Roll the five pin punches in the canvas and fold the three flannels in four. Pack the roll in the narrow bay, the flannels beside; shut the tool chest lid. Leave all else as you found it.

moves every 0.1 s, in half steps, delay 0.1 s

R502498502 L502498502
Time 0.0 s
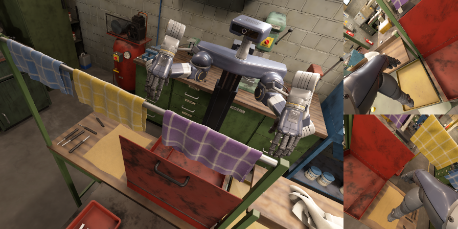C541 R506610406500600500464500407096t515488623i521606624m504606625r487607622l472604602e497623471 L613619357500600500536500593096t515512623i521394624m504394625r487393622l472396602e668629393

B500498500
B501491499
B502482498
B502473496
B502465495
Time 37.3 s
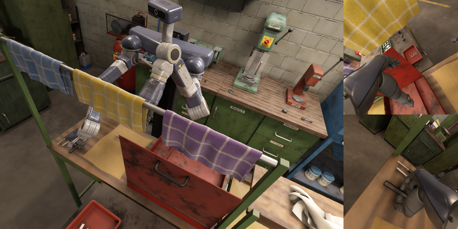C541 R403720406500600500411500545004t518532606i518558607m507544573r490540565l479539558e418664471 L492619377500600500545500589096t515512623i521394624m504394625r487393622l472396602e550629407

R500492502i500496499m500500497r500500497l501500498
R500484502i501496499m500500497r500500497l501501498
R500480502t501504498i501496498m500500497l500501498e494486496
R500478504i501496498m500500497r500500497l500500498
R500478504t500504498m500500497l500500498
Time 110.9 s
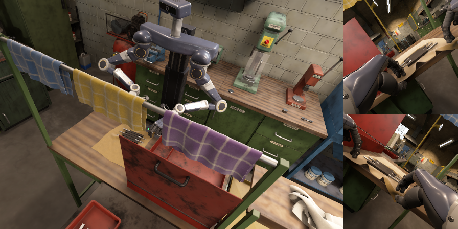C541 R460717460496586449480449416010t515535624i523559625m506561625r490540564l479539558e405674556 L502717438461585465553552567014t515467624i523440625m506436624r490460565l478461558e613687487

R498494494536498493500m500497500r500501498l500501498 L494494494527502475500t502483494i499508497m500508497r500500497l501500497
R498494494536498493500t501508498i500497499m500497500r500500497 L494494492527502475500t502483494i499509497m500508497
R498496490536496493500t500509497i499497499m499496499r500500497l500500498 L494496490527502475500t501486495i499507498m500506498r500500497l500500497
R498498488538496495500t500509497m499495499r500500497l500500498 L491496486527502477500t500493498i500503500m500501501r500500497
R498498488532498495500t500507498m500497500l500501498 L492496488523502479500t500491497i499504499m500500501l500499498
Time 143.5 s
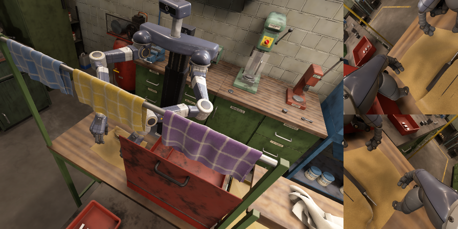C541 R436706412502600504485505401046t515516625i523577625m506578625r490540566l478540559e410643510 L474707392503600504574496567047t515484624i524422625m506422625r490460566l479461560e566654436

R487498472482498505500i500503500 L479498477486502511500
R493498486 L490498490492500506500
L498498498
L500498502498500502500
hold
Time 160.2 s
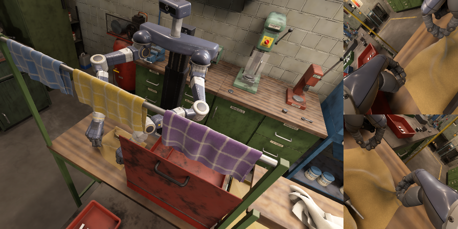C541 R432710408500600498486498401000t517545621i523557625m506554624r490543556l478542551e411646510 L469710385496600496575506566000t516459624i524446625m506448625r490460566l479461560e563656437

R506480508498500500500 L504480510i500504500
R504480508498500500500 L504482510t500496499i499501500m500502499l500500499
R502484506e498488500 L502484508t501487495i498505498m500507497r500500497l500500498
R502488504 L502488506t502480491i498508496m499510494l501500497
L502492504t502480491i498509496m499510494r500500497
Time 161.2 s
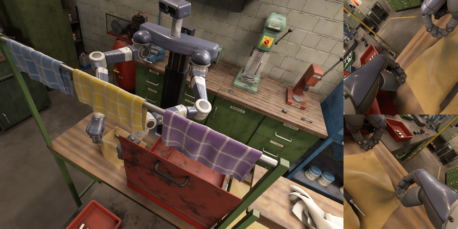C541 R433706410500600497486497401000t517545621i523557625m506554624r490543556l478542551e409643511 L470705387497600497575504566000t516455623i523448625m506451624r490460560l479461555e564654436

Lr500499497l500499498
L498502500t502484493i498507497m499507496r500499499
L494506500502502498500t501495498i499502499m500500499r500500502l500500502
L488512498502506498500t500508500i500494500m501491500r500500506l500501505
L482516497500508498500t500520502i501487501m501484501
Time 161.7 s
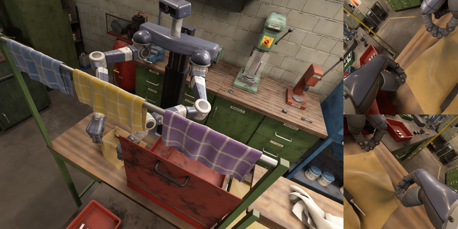C541 R433705410500600497486497401000t517545621i523557625m506554624r490543556l478542551e409643511 L468707386498600498576503565000t516456623i523446625m506448624r490460561l479461555e562654436

L482520497500508498500t499512501i501493500m500491501r500500503
L486518499502506500500t499514501i501488501m500488501r500500502l500500502
L492518500t500510500i500489500m500489500r500500502
L496516502t500509500l500500502
L502514502r500500501
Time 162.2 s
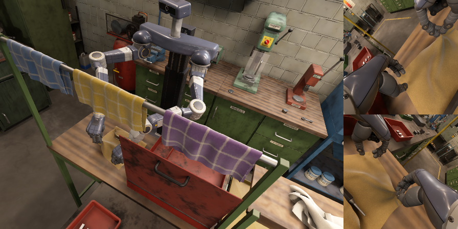C541 R433706410500600497486497401000t517545621i523557625m506554624r490543556l478542551e409643511 L465712385498600499579502562032t515476625i524429625m506430625r490460565l479461559e557657437

L502512502r500500501
L502510502
L500508502
L500506502
L502506504
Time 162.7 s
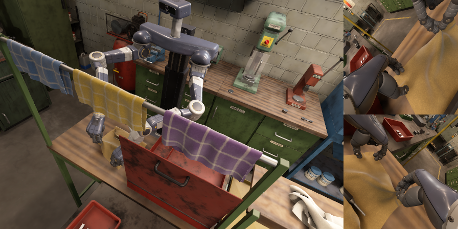C541 R433705410500600497486497401000t517545621i523557625m506554624r490543556l478542551e409643511 L465715385498600499579502562038t515480624i524427625m506427625r490460566l479461560e556658438

hold
L502506502
Lt501500500
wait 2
Lt501496500i500502500m500502500
Lt501488498i499506499m500505499r500500498l500499498
Lt502480495i499509498m500509497r500500497l501500497
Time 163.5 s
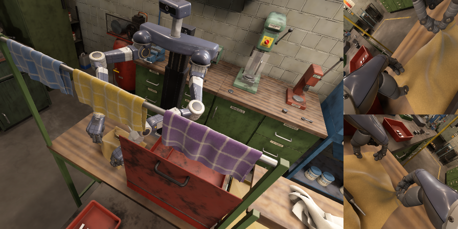C541 R433705410500600497486497401000t517545621i523557625m506554624r490543556l478542551e409643511 L465715385499600499579502562033t515477624i523429625m506429625r490460566l479461559e556658438

L500506502t502480495i499509498m500509497l501499497
Lt501485496i500508498m500508498r500500497l501499497
Lt500495500i500505500m500504500r500500497
R502498502 Lt500500501r500500497l500500498
Lt498516505i501492503m500494503r500500502l500501504
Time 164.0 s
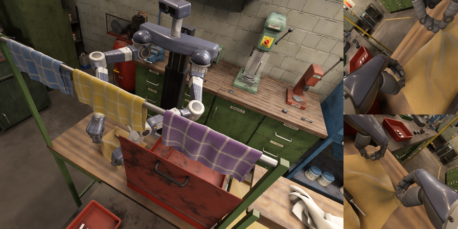C541 R433706410500600497486497401000t517545621i523557625m506554624r490543556l478542551e409643511 L465716385498600499579502562004t516458620i523440623m506439623r490460561l479460555e556658438

Li501491503r500501504
Lt499510503i502492503m500497502
Lt499507502r500500502
Lt500500501i500499500m500501500r500499502
L502506502500502498500t500491498i499505498m500505498r500499499l500500499
Lt501484495i499509497m500508497r500500497l500500497
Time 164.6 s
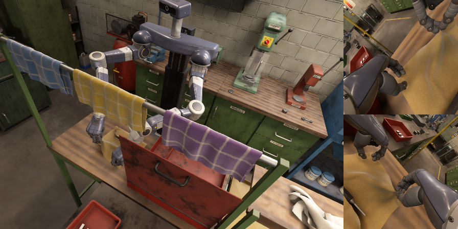C541 R433705410500600497486497401000t517545621i523557625m506554624r490543556l478542551e409643511 L465715385498600499579502561015t516466624i523437625m506436625r491460565l479461559e556658438

Lt501484495
Lt501491497r500500497l501500497
Lt500500501i500500501m500500501r500500497
Lt500504502i500499501m500498501l500499498
Lt500506502i500498501m500498501r499500497l500500498
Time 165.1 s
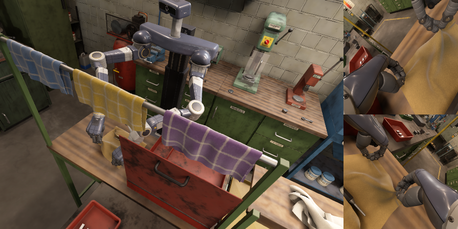C541 R433706410500600497486497401000t517545621i523557625m506554624r490543556l478542551e409643511 L465716385498600498579502561000t516455621i523444623m506442623r491460560l479461555e556658438

L502502504t499505502i500498501m500499501r499499498l500499498
Lt499505502m500499501l500499499
Lt499505502i501498502m500499501r500498501l500499501
Lr500499501
L502502504t500505501i501497501m500498501r500500502
L502500504t500506502i501496501r500500502l501502503
L502494502t500511502i500492501m500495501r500500502l500501504
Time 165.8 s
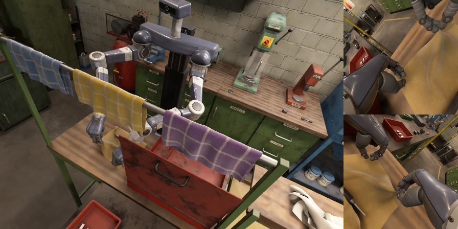C541 R433706410500600497486497401000t517545621i523557625m506554624r490543556l478542551e409643511 L465715385498600498579502561005t515461623i523442625m506440625r490459560l479459554e556658438

L502490502t500508501i500495500m500498500r500500502l500500503
L502488504500498500500t500513500i500491500m500492500r500500502l500500502
L504486504500496500500t500502500i500499500m500499500r500500502
L506490504500492500500t500508500i500492500m500492500r500500502l500500501
L508494506500488500500t500502500i500498500m500498500r500500502l500500501e502490496
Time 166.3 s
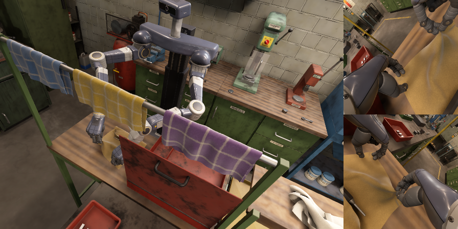C541 R433706410500600497486497401000t517545621i523557625m506554624r490543556l478542551e409643511 L465713386499600499577502564026t515474624i524433625m506433625r490459564l478461559e557657437

L510496506500488500500t500510500i500490500m500490500
L510496506500488498500t500502500i500498500m500497500r500501501
L508500506502490498500t500509500i500491500m500491500
L504502506502492500500t500512500i500488500m500488500
L502506504t500512500
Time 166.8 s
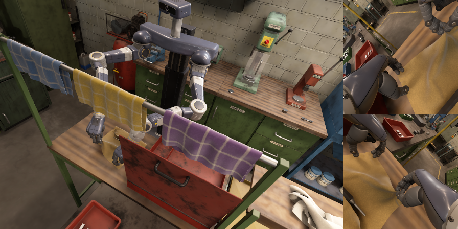C541 R433706410500600497486497401000t517545621i523557625m506554624r490543556l478542551e409643511 L467713387500600500570501571051t515486625i524420625m506420625r490460566l478461559e559656437

L502508504
L502510502i500498500
L502508502
L500506502
L500506504
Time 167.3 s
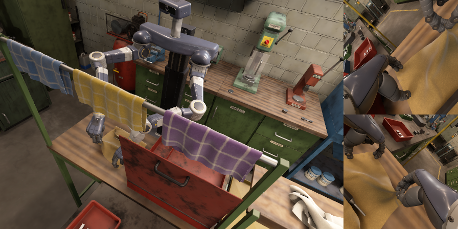C541 R433706410500600497486497401000t517545621i523557625m506554624r490543556l478542551e409643511 L468715387500600500570501571064t515493624i524414625m506414625r490460566l478461559e558657437

hold
hold
L502506504t500497500i500502500m500502500
L504506506t501490500i500505500m500504500
L506504508t502476498i499511500m500511499r500500498l501500498
L506506508t503463493i499518498m500517497r500500497
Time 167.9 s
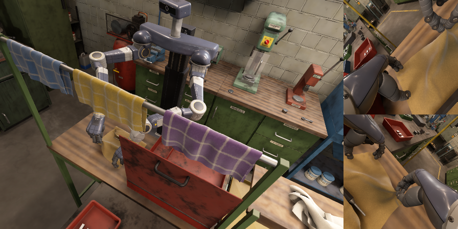C541 R433706410500600497486497401000t517545621i523557625m506554624r490543556l478542551e409643511 L468715387500600500570501571057t515489624i524417625m506417625r490460566l478461559e559657437

L506506506t503464490i499520497m500519496r500500497l501500497
L508504506t501481494i499516497m500514497r500500497
L508502506t498524506i501491502m500492503r500500502l500500502
L506502508t497528508i502486503m500490504r500500502l500500502
L506502508t498522505i502485503
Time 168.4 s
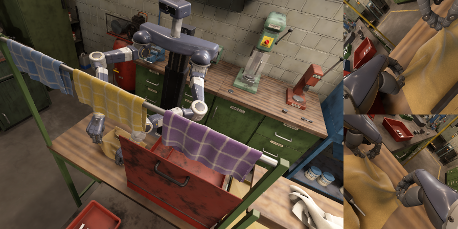C541 R433706410500600497486497401000t517545621i523557625m506554624r490543556l478542551e409643511 L469715388499600500570501571020t516467622i523433624m506431624r490460563l479461558e561658437

Lt499509501i501491501r500500502l500500501
L504506504t500506501i501494501
Ll500500501
Lt500504500i500498500
Li500499500
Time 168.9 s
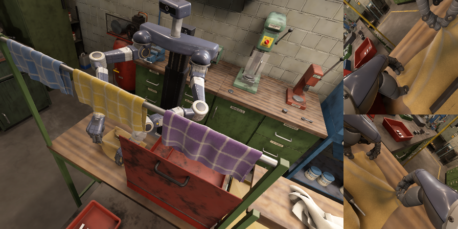C541 R433706410500600497486497401000t517545621i523557625m506554624r490543556l478542551e409643511 L470715389499600499570501571042t515480624i524421626m506426625r490460566l479461559e562658437

Lt500499500i500504500m500502500
L502506502t500497500i500506499
L500508500498498500500t500496500m500505500
L498508498t500495500i499506500
L496508496i499504500m500505500
L496508494i500504500m500504500
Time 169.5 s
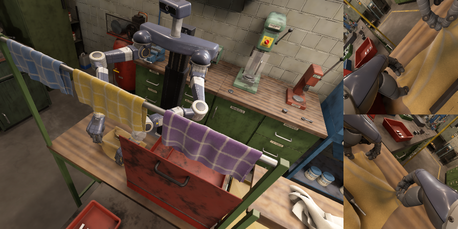C541 R433705410500600497486497401000t517545621i523557625m506554624r490543556l478542551e410643511 L469715388499600499569501572035t514481625i524429625m506432625r490460566l479461559e561658437

L496508494498502502500t501490500i500505500m500505500
L496508496t501488500i500505500m500504500
L498508496498500502500t501486500i500505500m500505500
L496510496t501492499i500505500m500505500
L496510494498500502500t501491499i500505500m500505500
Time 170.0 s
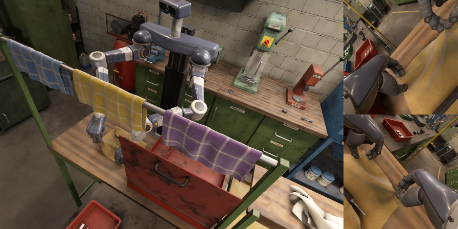C541 R433705410500600497486497401000t517545621i523557625m506554624r490543556l478542551e410643511 L468715387498600498570502571019t514472625i524437625m506440625r490460566l479461559e559658438

L496510496t501492499i500505500m500504500
L498508496498500502500i500505500m500505500
L498508498t501492499i500505500m500505500
L498508498t500493499i500505500m500505500
L498508498t500492499i500506500m500505500
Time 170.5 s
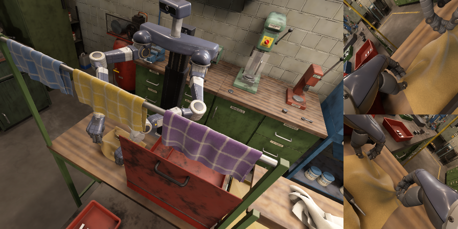C541 R433705410500600497486497401000t517545621i523557625m506554624r490543556l478542551e410643511 L467715386498600498570503571007t515467625i524444626m506447625r490460566l479461559e558658438

Li500506500m500505500
Lt500492499i500506499m500505499
Lt501492499i500506498
Lt501491499m500502500
Lt500490499
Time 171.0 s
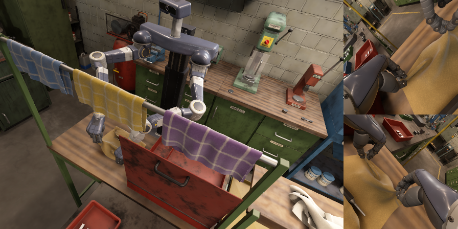C541 R433705410500600497486497401000t517545621i523557625m506554624r490543556l478542551e410643511 L467715386498600498570503571000t515465626i524453624m506452626r490460566l479461559e558658438

Lt501487496i498502500m499504498r500499499
L500510500t502479492i497506498m499509495r500500497l500500497
Lt503472488i496510496m498512493
Lr500500497l501500497
Lt503472489r500500497l501499498
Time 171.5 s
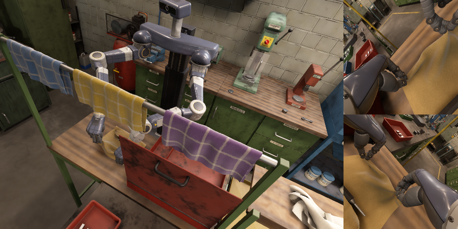C541 R433705410500600497486497401000t517545621i523557625m506554624r490543556l478542551e410643511 L467715386498600498570503571000t515464626i523453625m508452626r490460563l479461556e558658438

Lr500500497l501499498
Lr500500497l500500498
R500500500498500500500 L502506502r500500497l500500498
R500498500 L504500504498500500500l500500498
R502496502 L508492506r499499498l500499498e510492498
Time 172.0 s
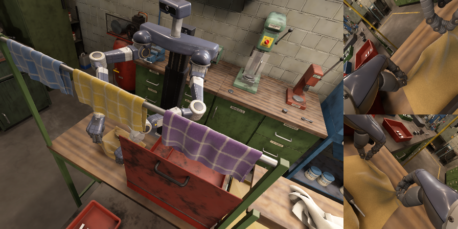C541 R433706410500600496486496401000t517545621i523557625m506554624r490543556l478542551e409643511 L467715386498600497570504571000t515464626i524453625m508452626r491460558l479460553e559658438

R502494504 L510482510498502502500
R502494504 L510474510498504502500l500499499
R502494504498502502500 L512472510r500499499l500499499
R504494504 L512474510500504500500
R502494506 L512476512r500498499
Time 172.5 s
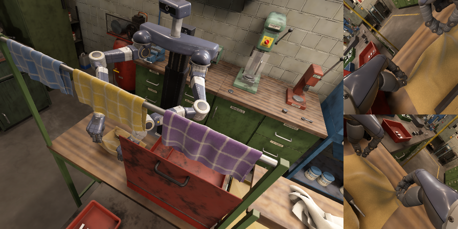C541 R433704410499600495485495401000t517545621i523557625m506554624r490543556l478542551e409643512 L470709388497600496572505569000t515464626i524453625m508452626r490459557l478458551e564655437

R502494506 L513476514500504500500
R504492508498502500500 L513476514
R506490512496502498500 L513476514498502504500
R507488516494502498500 L517476515498500506500
R507484520494502498500 L517478519498500506500e528496501
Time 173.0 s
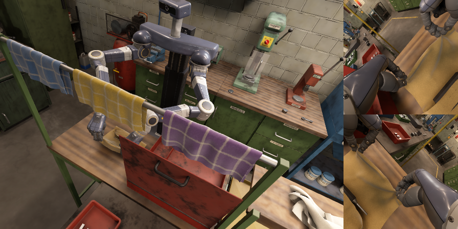C541 R434702412500600493483493402000t517545621i523557625m506554624r490543556l478542551e407642514 L473703391494600495573507568000t515464626i524453625m508452626r490457556l478458551e570655437

R509482524494500498500 L517480519498498506500e528496503
R509482526494500498500 L519482519498498506500e528502505
R509484526494502498500 L519482521498498506500e528504507
R507486522494502500500 L517484519498500506500e524504505
R505488518496502500500 L513488514498500504500
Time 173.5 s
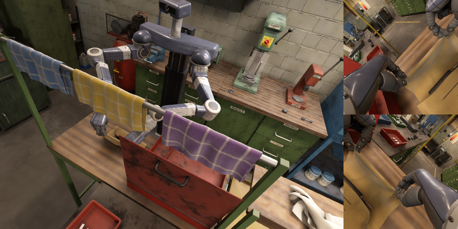C541 R437698418501599486482487402000t517545621i523557625m506554624r490543556l478542551e403641520 L477698396488599493571514569000t515464626i524453625m508452626r490457556l478458551e578655438

R502492512 L510494508
R498496506500500500500
R498500502
R498502502500500500500
hold
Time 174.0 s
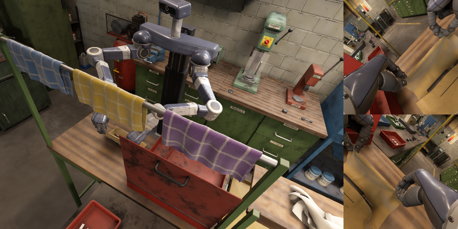C541 R437697419502599486482486403000t517545621i523557625m506554624r490543556l478542551e403641521 L478697397487599493571514569000t515463626i524453625m508452626r490457556l478458551e580655438

hold
R500498506 L504498504498500500500
R502496512498500500500 L508496510
R507494520496500502500e494496510 L515494517498500502500
R511494526496500502500e493496514 L517492523496500502500
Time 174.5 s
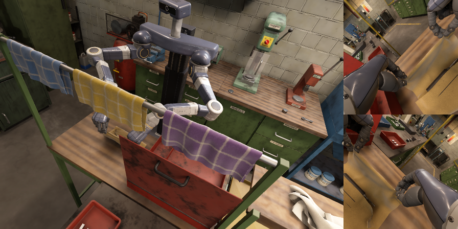C541 R439696421501599484482484403000t517545621i523557625m506554624r490543556l478542551e402641523 L479696400486599492571516568000t515463626i524453625m508452626r490457556l478458551e582655439

R511492530496500500500e493500516 L519492525496498502500
R511492530496502500500 L519494525496498502500
R511496532496502502500 L519496525496500504500
R511498532496500502500 L519496525
R511500530496500502500 L519498525496500502500
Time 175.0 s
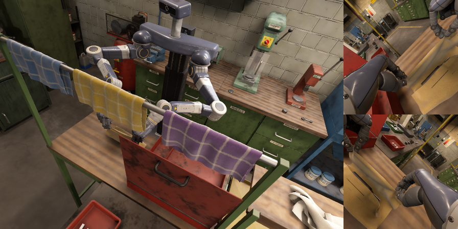C541 R442695428501598480482480404000t517545621i523557625m506554624r490543556l478542551e400643528 L483695406483598489570520568000t515463626i524453625m508452626r490457556l478458551e588658442

R509502530496500502500 L519502527496500502500
R509504532494502502500 L519506527496500504500e523514515
R509506532494502502500 L519508525496500504500
R509510530496500502500e497514518 L519510525496500502500
R509512530496500502500e497514518 L519512525496500502500
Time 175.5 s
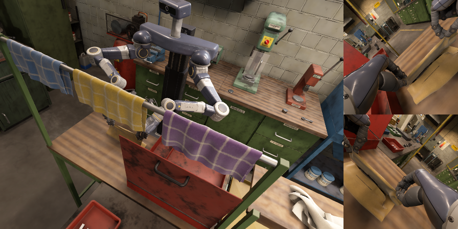C541 R446696436499597475482475405000t517545621i523557625m506554624r490543556l478542551e399647534 L487696413479597485569525567000t515463626i524452625m508452626r490457556l478458551e594663446

R509512530494502500500e499520520 L519512525496500504500
R511514530494502500500e499526520 L519514523496500504500
R509514528496500502500e501526520 L519514523494500502500
R509516528496500502500e503528520 L517516523494498502500
R507516526496500502500e503524518 L515514519496498502500
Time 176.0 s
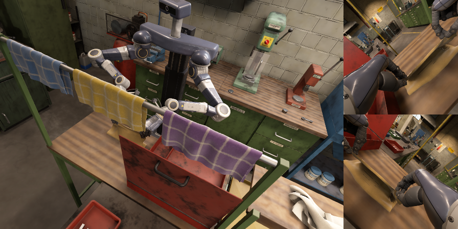C541 R450699442499595469482470406000t517545621i523557625m506554624r490543556l478542551e399654539 L491700420475595481568531567000t515463626i524452625m508452626r490457556l478458551e600670453

R505516522496502502500e503522516 L515516515498500502500
R505516518 L513514514
R505516518498500502500 L513514514496500500500
R503516520498500502500 L513516514496500500500
R503516518498502502500 L513516514498500502500
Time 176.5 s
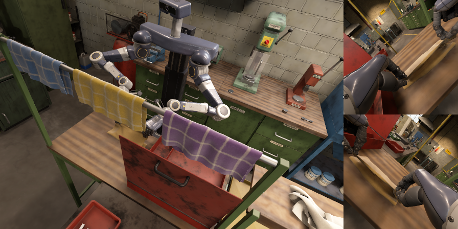C541 R452704447498594466482466408000t517545621i523557625m506554624r490543556l478542551e400660543 L494704425473594479567534566000t515463626i524452625m508452626r490457556l478458551e603675460

R503516516498502502500 L513516514498500502500
R503516516496500502500 L513516514
R503516518 L513516514496500500500
R503516518498502502500 L510516512496500502500
R503514514498502502500 L510514510
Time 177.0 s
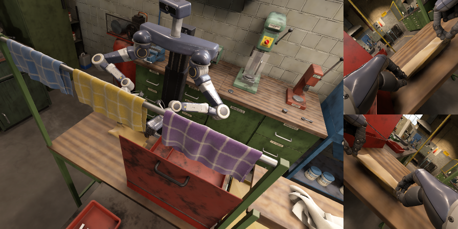C541 R454707451497593464482464409000t517545621i523557625m506554624r490543556l478542551e401665547 L495708428471593477566537565000t515463626i524452625m508452626r490457556l478458551e606680467

R502512510498500500500 L510510508498500500500
R500508508 L508506504
hold
L504502500
hold
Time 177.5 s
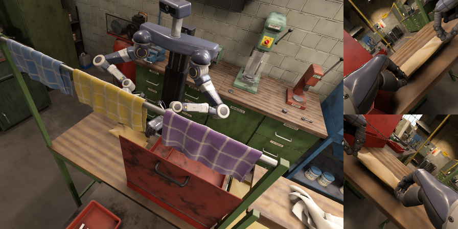C541 R455709452498593462482463409000t517545621i523557625m506554624r490543556l478542551e402667549 L496709429470592477566538565000t515463626i524452625m508452626r490457556l478458551e607681469

hold
R496504506498502502500 L506506502498498500500
R498510510494502502500 L510510506494498504500
R501514514492500502500 L512512508492500506500
R501512514490500504500 L512512508492500504500
R499512514490502504500e509518524 L512512508494498504500
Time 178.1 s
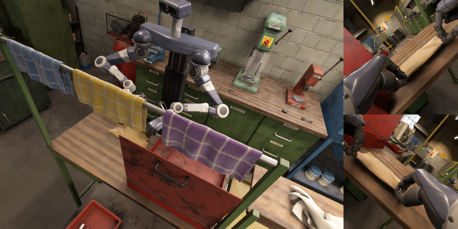C541 R456711454496590456483456412000t517546621i523557625m506554624r490543556l478542551e404672554 L497711431466590472564544563000t515463626i524452625m508452626r490457556l478458551e609685476

R499514514492502502500t500512495 L512512508494498506500
R498510510 L510510504494500504500
hold
hold
R494502504 L506502500
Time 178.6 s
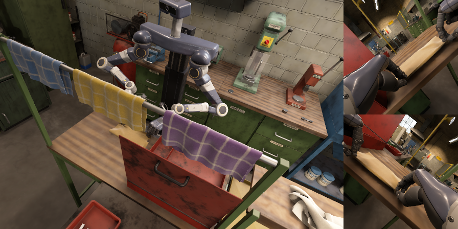C541 R456712455496588453483454413000t517546621i523558625m506554624r490543556l478542551e406674557 L498712432463588470562548562000t515463626i524452625m508452626r490457556l478458551e610688482

R496500506t500508496i499492497m499495498r499500501l501499501 L508500502t502478491i497507497m497508495r500500501l500500501
Rt499498500i500498499m500502500r500499504l500499501 Lt501491496i500495501m498498498r500501502l500500503
Rt498488502i500504500m500507501r500498508l501497505 Lt500503498i500490500m500488499r500501505l501502506
R496502502500500502500t497485503i500505500m501509501r500499505l500498505 Lt500507499i500487500m500486500r500502508l501503507
R500500502t498487503 Lt499510500i500487498m500487500
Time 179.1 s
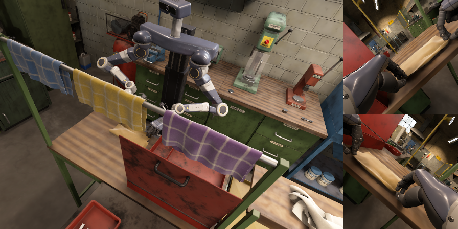C541 R456712456495588454483453413009t516536623i524560625m506560624r490541562l479539555e405674558 L499712432464588469562547562006t516464624i523444626m507442625r490459562l479460557e610687483

Rt499494501m500503501r500500502l500500502 Lt499506501i500493500m500495501r500501504
Rt500499500l500500502 Lt500502500i500498500r500500502l500500501
Rr500500502
Rr500500502l500500502 Li500501500
R502498506 L502498506
R504494510t500499500i500501500m500501500r500499501 L506494508i500499500
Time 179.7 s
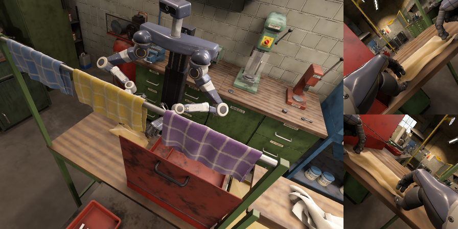C541 R456712456495588454483454413017t515531624i524563625m506563625r490541565l478539559e405674558 L499712432464588469563547562018t515469624i523437625m507437626r490460566l479461560e611687483

R505490516 L510490512i500499500
R505486518t500497500i500503500m500503500 L515486515t500503500i500497500m500497499
R506480502506504498500t500493500i500507500m500507500 L514476505504502494500t500504500i500496500m500496499
R511474480516508497500t500497500i500502500m500502500 L510466494510504488500i500497500m500497500
R512472457524512495500t500491500i500509500m500509500 L507458480511506484500t500507500i500493500m500493500e504422404
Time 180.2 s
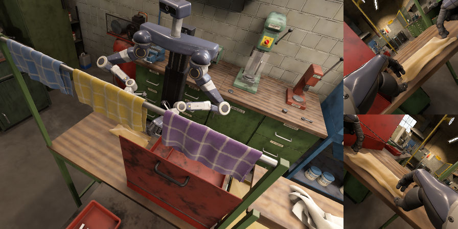C541 R457708458495590457481456412027t515526624i524568625m506568625r490540566l478539559e405673553 L502708434466590471564544562024t515472624i523433625m507434625r490460566l479461560e614681477

R510470446528512495500t500498500i500502500m500502500 L505456472513508481500t500503500i500497500m500497500
R510466442530512495500t500490500i500510500m500510500 L503452472515508479500t500510500i500491500m500490500
R512466443530514493500t500498500i500502500m500502500e518462387 L503450474515508479500t500503500i500498500m500497500
R512466445530514493500t500491500i500509500m500509500 L503448474513508481500t500510500i500491500m500490500
R512466445528512493500t500498500i500501500m500501500 L503450474513508481500t500502500i500498500m500498500
